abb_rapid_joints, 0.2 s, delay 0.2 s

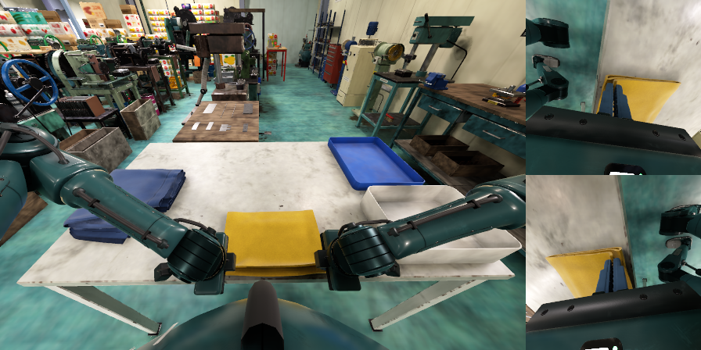R joints 93 46 -122 142 49 -75 15, 313 -159 39, 31 0 -95, -95 0 -31, 3. L joints 95 29 -121 139 54 -75 28, 307 103 39, 31 0 -95, 95 1 31, 4. Torso joints 366. Base. Head 0 40. Camera 114 0 504, 77 0 -64, 0 -100 0
T_ROB_R: MoveAbsJ [93.4,45.6,-121.7,142.3,49.2,-74.6,15.3], vmax, fine, tool0;
T_ROB_R: g_MoveTo 3.3;
T_ROB_L: MoveAbsJ [95.5,29.1,-121.4,138.7,53.5,-75.3,28.0], vmax, fine, tool0;
T_ROB_L: g_MoveTo 3.7;
Set_torso [365.8];
Set_base [0.0,0.0,0.0];
Set_head [-0.1,39.9];

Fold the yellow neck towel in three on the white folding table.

T_ROB_R: MoveAbsJ [93.2,45.6,-121.7,141.9,49.6,-74.2,14.9], vmax, fine, tool0;
T_ROB_R: g_MoveTo 9.9;
T_ROB_L: MoveAbsJ [96.2,29.0,-121.8,138.2,54.9,-74.0,27.4], vmax, fine, tool0;
T_ROB_L: g_MoveTo 10.3;
Set_torso [367.9];
Set_base [0.1,0.0,0.0];
Set_head [0.1,39.9];
